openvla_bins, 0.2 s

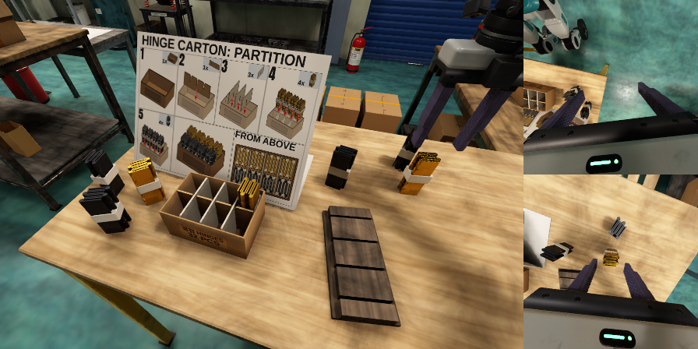R 334 -63 451, 0 71 71, 99 10 -10, 64. L -477 -29 254, 0 71 71, -100 4 -4, 128. Base. Head -3 45. Camera 415, 0 -71 -71

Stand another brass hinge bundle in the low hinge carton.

128 131 131 128 127 128 127 128 128 128 128 128 128 255 128 128 128 128 128
